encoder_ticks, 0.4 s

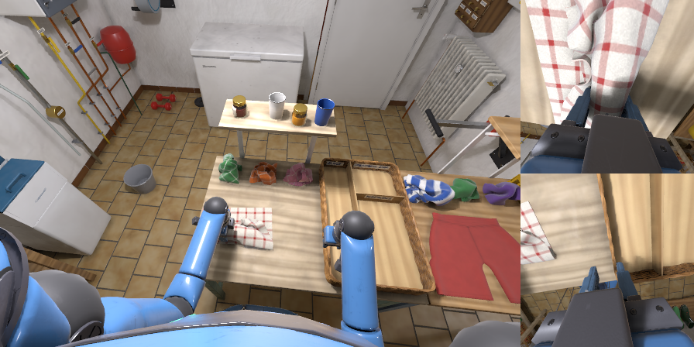R joints -2 -12 125 0 -105 3, 376 -205 172, 14 0 -99, -1 -100 0, 34. L joints -5 -1 89 0 -86 -85, 435 184 31, 4 0 -100, -100 0 -4, 55. Torso joints 802. Base. Head 6 54. Camera 103 7 918, 58 6 -81, 10 -99 0
2021,1908,3473,2044,853,2078,34,1989,2038,3059,2047,1072,1082,55,802,0,0,2048,2113,2665

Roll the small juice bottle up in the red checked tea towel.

2021,1907,3473,2044,854,2078,34,1973,1918,3157,2027,1263,1104,49,802,0,0,2048,2113,2665
